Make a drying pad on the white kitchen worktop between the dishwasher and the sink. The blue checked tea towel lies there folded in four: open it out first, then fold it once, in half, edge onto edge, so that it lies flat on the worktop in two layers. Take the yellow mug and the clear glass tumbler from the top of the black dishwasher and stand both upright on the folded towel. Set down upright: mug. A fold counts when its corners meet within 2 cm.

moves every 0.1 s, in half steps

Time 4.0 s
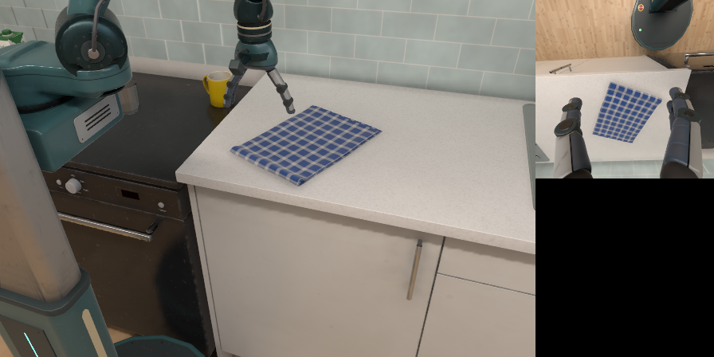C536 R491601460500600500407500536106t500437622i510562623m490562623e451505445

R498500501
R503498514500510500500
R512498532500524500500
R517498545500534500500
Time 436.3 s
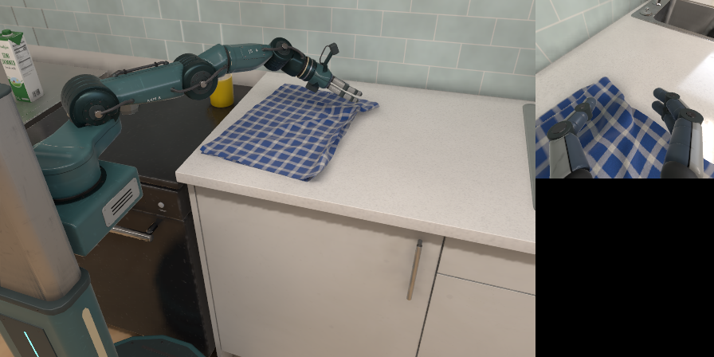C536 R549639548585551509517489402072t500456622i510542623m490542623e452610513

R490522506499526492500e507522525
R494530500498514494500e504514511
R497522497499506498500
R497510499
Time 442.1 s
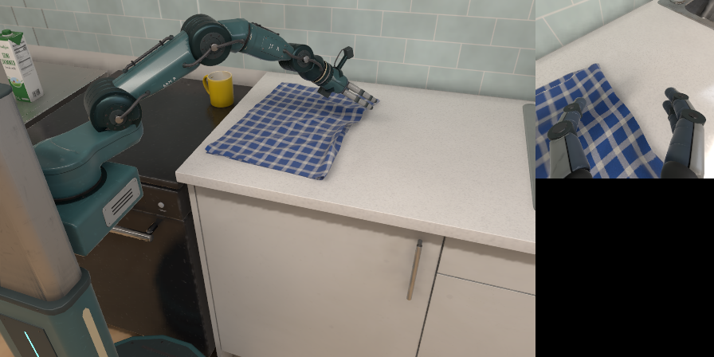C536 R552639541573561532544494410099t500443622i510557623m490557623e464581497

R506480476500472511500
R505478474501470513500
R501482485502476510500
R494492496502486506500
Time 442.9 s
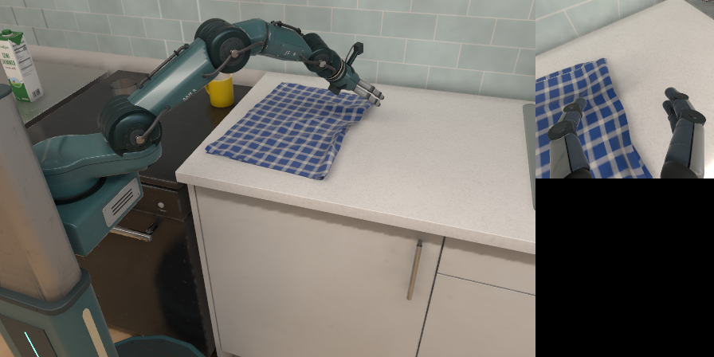C536 R554634536558567546563499422099t500443622i510557623m490557623e473580481

R492498486493498503500t500509500i500491500m500491500
R484502470484498508500t500512500i500488500m500489500
R477506457475498514500t500510500i500488500m500489500
R474508450472498515500t500507500i500495500m500496500
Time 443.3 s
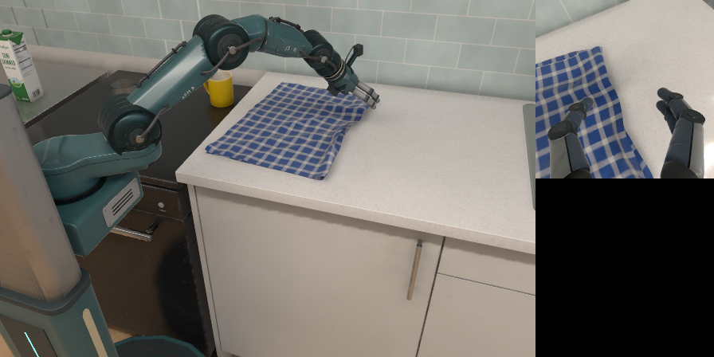C536 R551636531553575540564494424078t500453622i510546623m490547623e473578481

R473508446470498516500i500496500m500496500
R475508445470498516500t500498501i500499500m500499500
R474512450472496515500t500503501i500491500m500492500
R475516452473496514500t500500499i500499500m500497500
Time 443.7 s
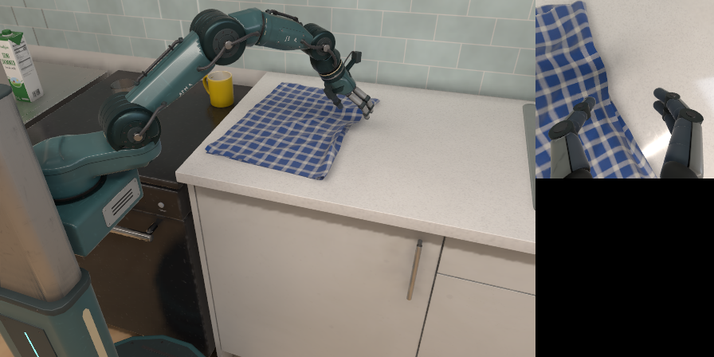C536 R546638520544587524567486427073t500455623i510541623m490543623e472575480

R483528462480498510500t500507500i500494500m500495500
R492544479490500506500t500518498i500488499m500487499
R502552489t500500499i500502500m500501500
R511548489t500495500i500506500
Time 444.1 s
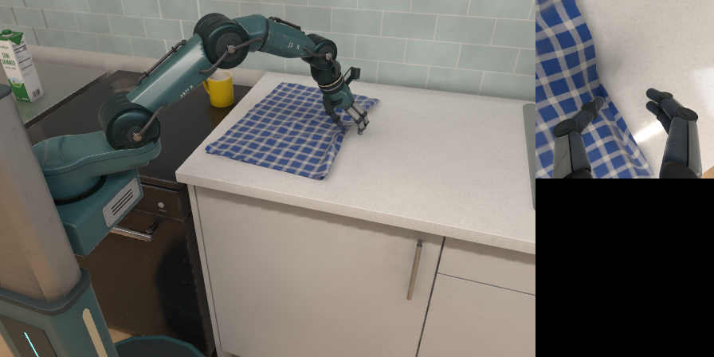C536 R544646514539591516569483429053t500466622i510533623m490534623e473578480

R515536488t500491500
R511524489
R506512493t500498500
hold
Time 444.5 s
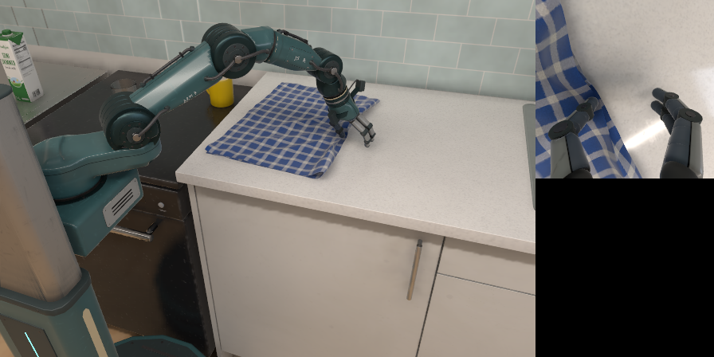C536 R548653512539591515569483429068t500458622i510541623m490541623e476582480

hold
Rt500499500
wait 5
R496500501
hold
hold
hold
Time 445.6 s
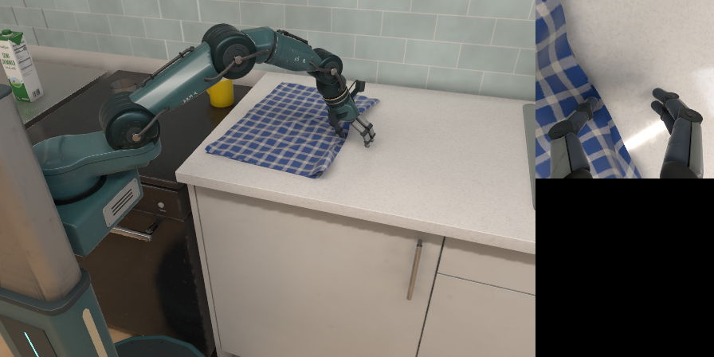C536 R548653512539591516569483429069t500458622i510541623m490541623e476582480

hold
R497498499499500498500
hold
hold
R499482496t500499500
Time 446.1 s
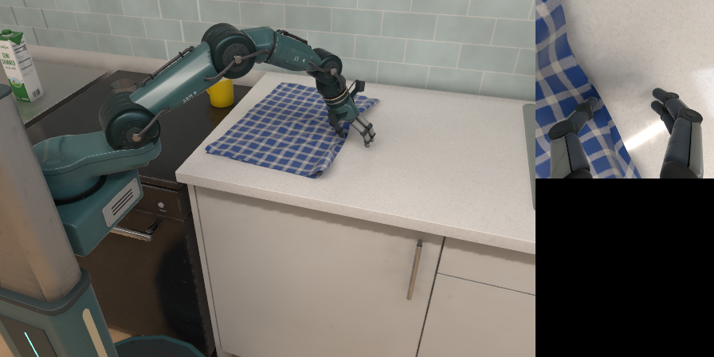C536 R548653512539591516569483429069t500458622i510541623m490541623e476582480

R497464493
R490454485
R481456477
R474460471t500501500
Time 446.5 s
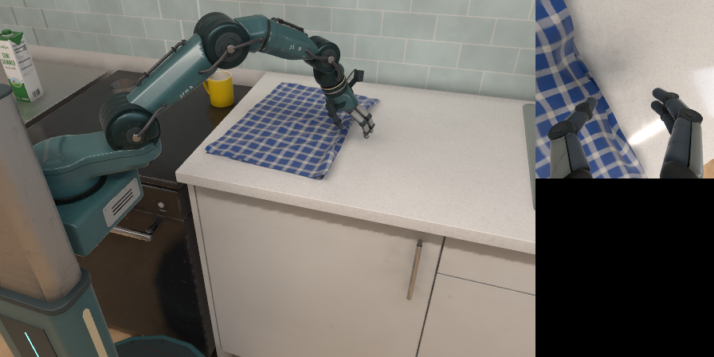C536 R545644509539591515569482429070t500457622i510541623m490541623e473576478

R471466470
R472472472
R476476477500500500500
R486484486
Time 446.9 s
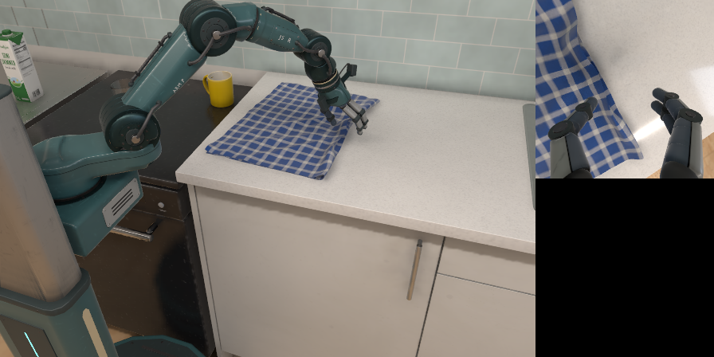C536 R540639504540590516568482429069t500458622i510541623m490541623e468568473

hold
hold
hold
R487510483
R478522470
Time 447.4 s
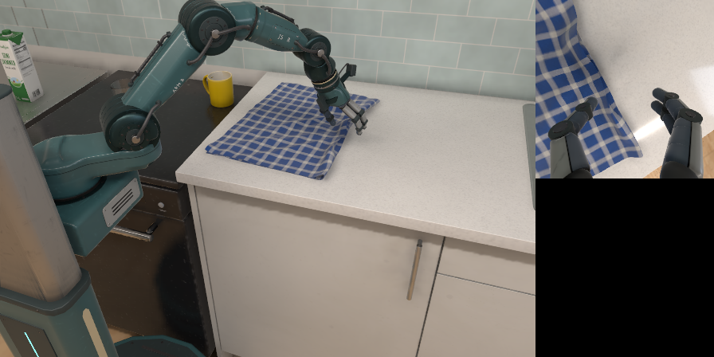C536 R540640502539591515569482429069t500458622i510541623m490541623e468567472

R478530466
R485536467
R496542474
R505544481
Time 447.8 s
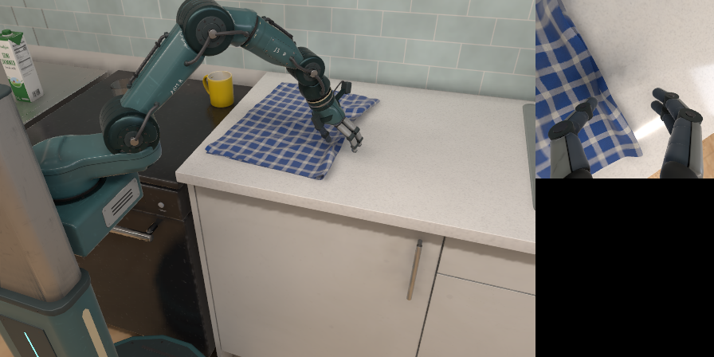C536 R537646496540591516568482429069t500458622i510541623m490541623e468567469

R510536488
R511524489
R506512493
hold
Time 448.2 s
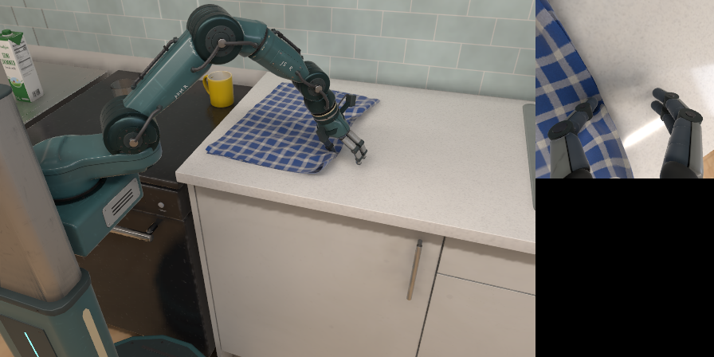C536 R539653494539591516569482429069t500457622i510541623m490541623e472570469

hold
hold
hold
hold
R495482493
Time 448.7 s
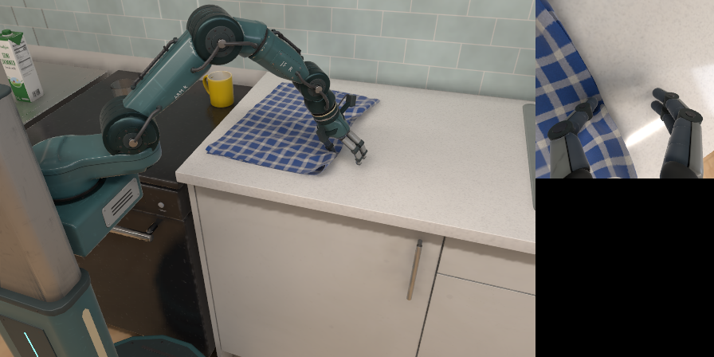C536 R539653494539591516569483429069t500457622i510541623m490541623e472570468

R492464484
R484458474
R476462464
R472472460
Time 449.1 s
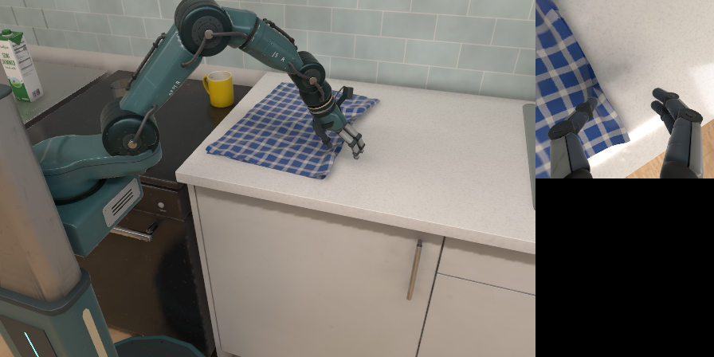C536 R537646489540590516568482429069t500458622i510541623m490541623e467564464

R473482457
R476500455e487488466
R483518457e499498468
R494534468e514510480
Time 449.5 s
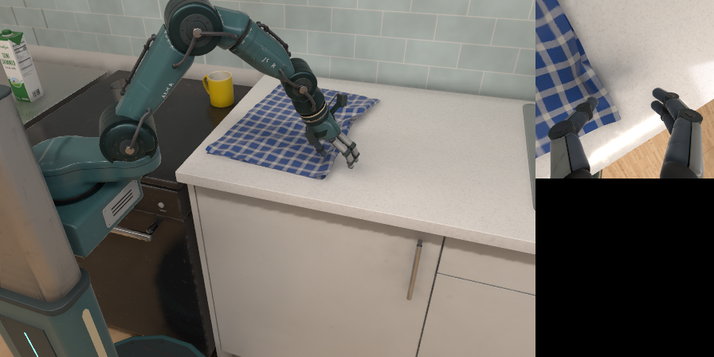C536 R532647479540590515568482429069t500458622i510541623m490541623e464561458

R505542479e524520491
R510538488e524522495
R510526492e518516497
Re510508498
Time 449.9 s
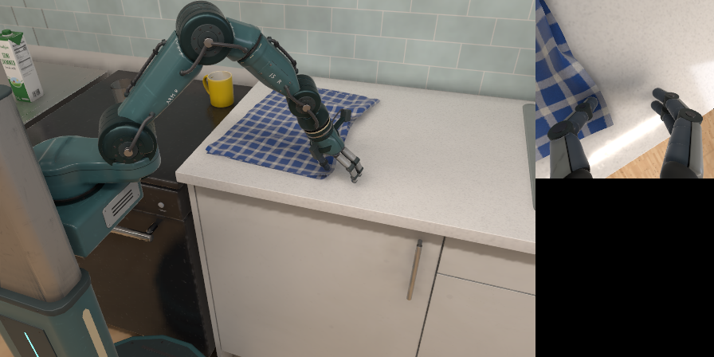C536 R534653476539591516569483429069t500457622i510541623m490541623e469565456

R499504498
hold
hold
R502484499497500499500
R503464503
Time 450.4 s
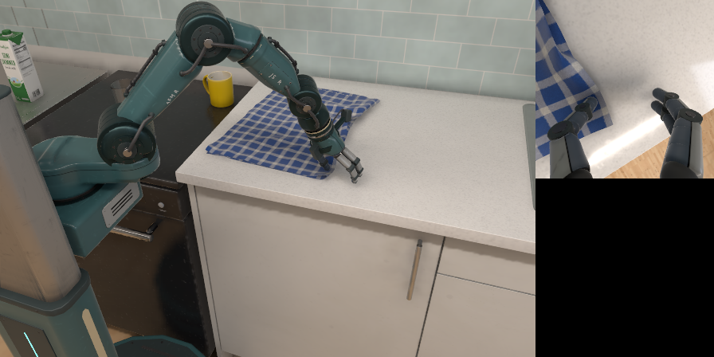C536 R535652476539591516568483429069t500457622i510541623m490541623e469565456

R506454521497500499500
R508456538
R511460551
R511466558
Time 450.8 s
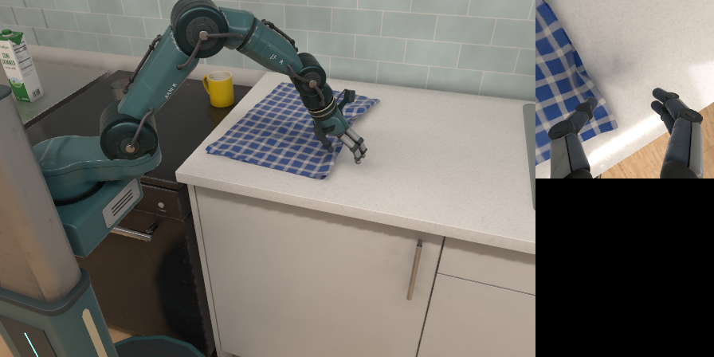C536 R537643483539591515568482429069t500458622i510541623m490541623e466563461

R510470558
R511470556
R510472548
R506478538
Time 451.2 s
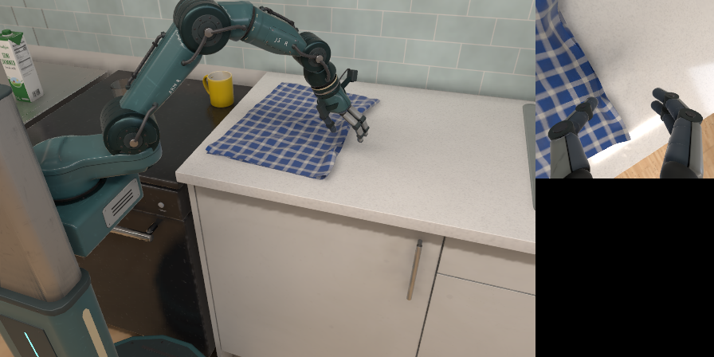C536 R540637495539591515568482429069t500458622i510541623m490541623e467565468

R502486523
hold
hold
hold
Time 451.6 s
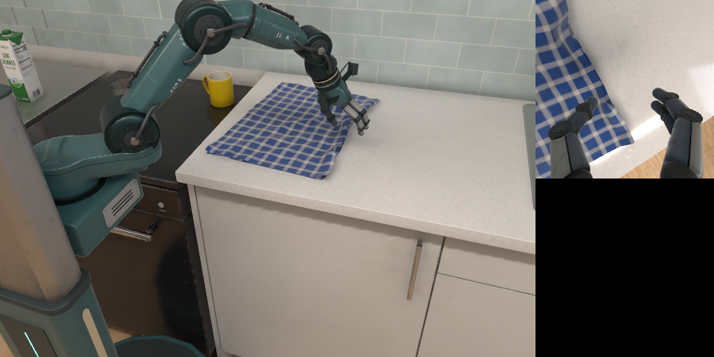C536 R540636498539591515568482429069t500458622i510541623m490541623e467566470

hold
R504500522501500497500
R515504544503500497500
R520506557505498496500
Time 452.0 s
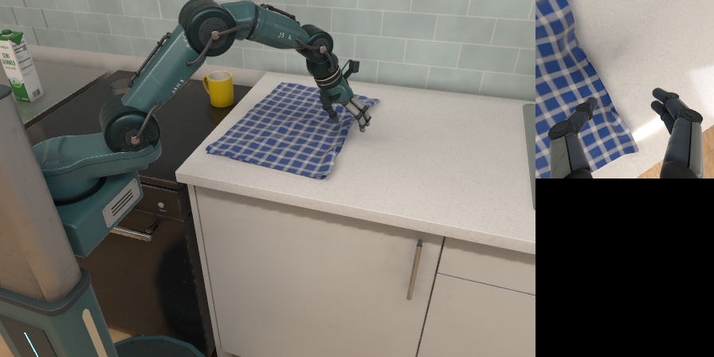C536 R542637504540590516568482429069t500458622i510541623m490541623e468568472

R521504560506498493500
R522504562506498493500
R522504562506498493500
R521508560506498493500
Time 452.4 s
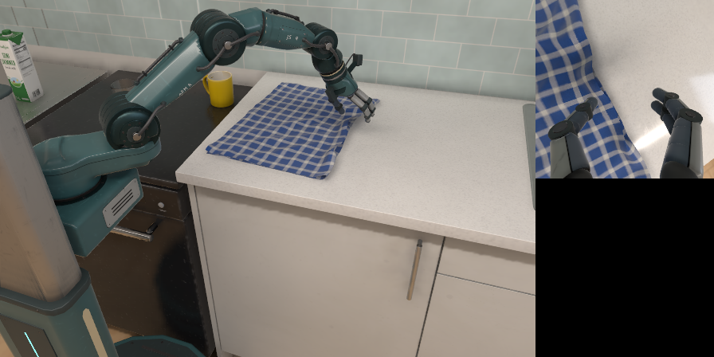C536 R547638516543588520569482430069t500458622i510541623m490541623e472575480

R520514557506500493500
R517530545
R516546530
R517552511501498497500
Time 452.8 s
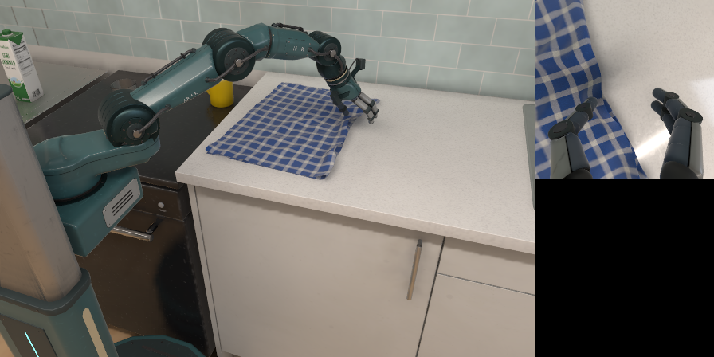C536 R552646526545586522568482429069t500458622i510541623m490541623e475587487

R516548498
R514536492501500497500
R510524492
R503510497501500497500
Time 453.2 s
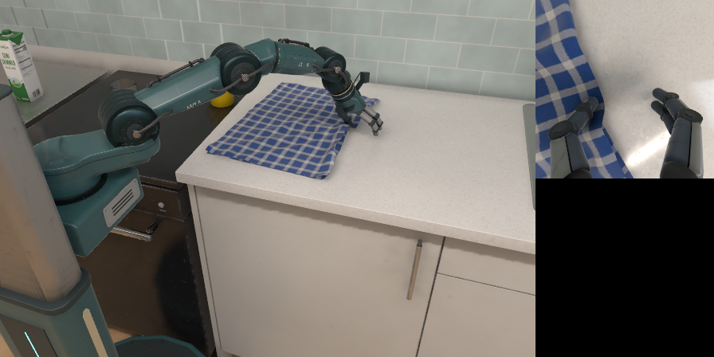C536 R555653525546586523568482429069t500457622i510541623m490541623e478594487

hold
hold
hold
R501476497499500498500
R503450497500500496500
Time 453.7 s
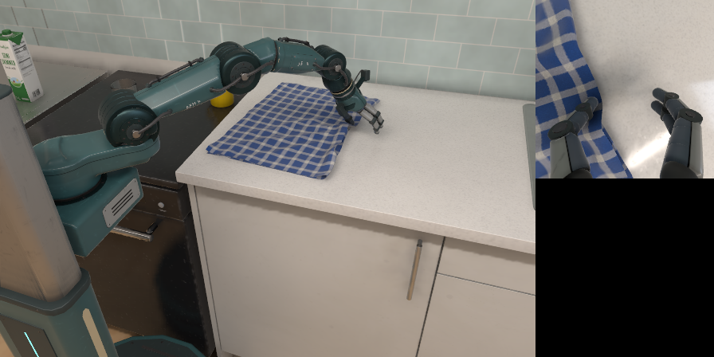C536 R555652525547585523568481429069t500458622i510541623m490541623e478594486

R499430503502500493500
R491426510504498494500
R488430513506498493500
R490444512507498491500e488464490
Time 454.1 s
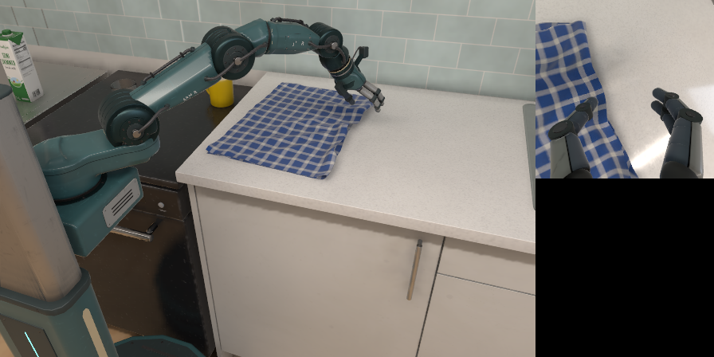C536 R555636527551582526568480429069t500458622i510541623m490541623e475585486

R492466507
hold
hold
hold
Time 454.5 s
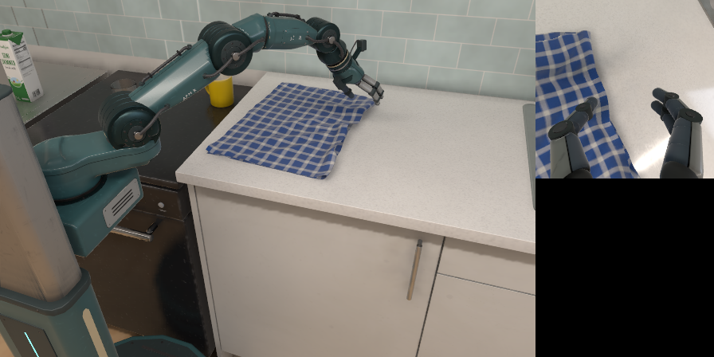C536 R554633528553580528568480429069t500458622i510541623m490541623e474583485

R470502488495496508500t500495500i500505500m500505500
R441506475489492517500t500487500i500513500m500513500
R419508469485490523500t500480500i500520500m500520500
R407512465482490526500
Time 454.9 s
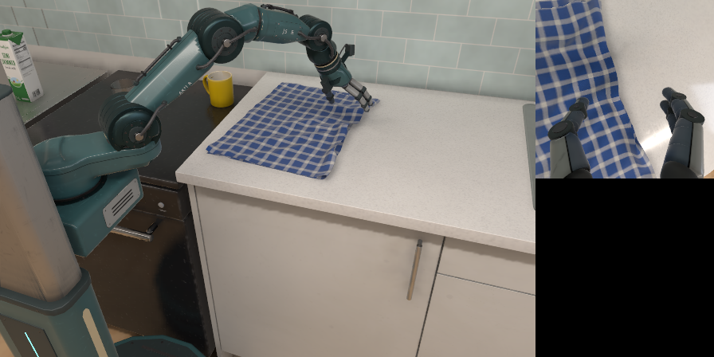C536 R542635523541588523574483435101t500442623i510557624m490557624e470575482

R402512463481490529500m500509499
R399514461479488529500t500497500i500503500
R400514463479488529500
R400514463480488531500
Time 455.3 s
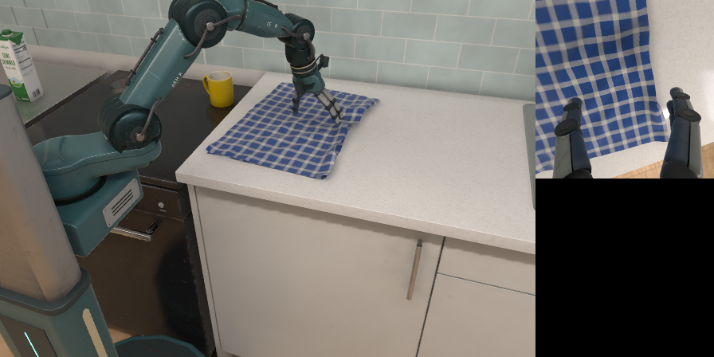C536 R521638515520597512582490443106t500436622i510563623m490562623e463566479

R401514461480488531500
R402518463481490529500
R409530464484492521500
R420544464491494514500
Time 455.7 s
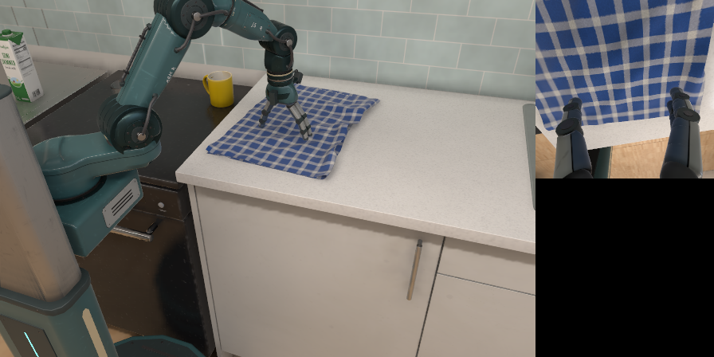C536 R501644508503600501587498450106t500436622i510563623m490562623e458561478

R442552471495498508500
R462552480
R479540491
R492526497
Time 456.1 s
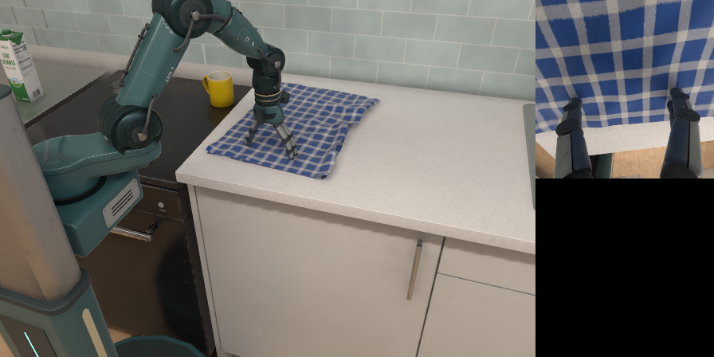C536 R494653504501600500587499450106t500436623i510563623m490562623e457561478

R497512499
hold
hold
hold
R493500492
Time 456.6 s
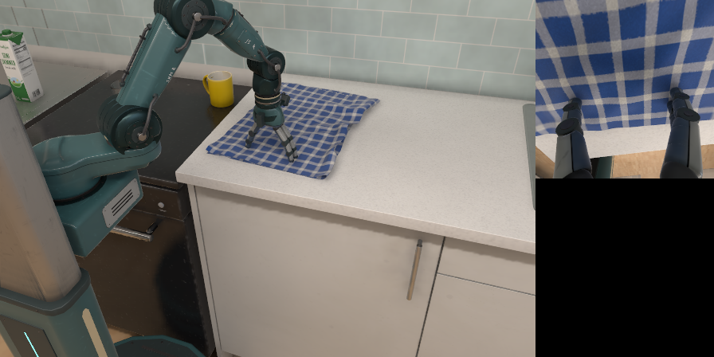C536 R494655504500600500587500450106t500436622i510563623m490563623e458562478

R485502482
R481502477
R480500476t500501500
R480500476i500499500
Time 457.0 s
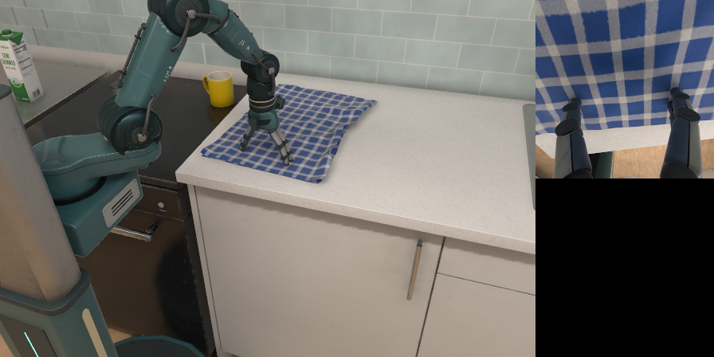C536 R491655500500600500587500450106t500436622i510563623m490563623e456560476

R480502476
R481500477t500501500
R481500477
R484500480
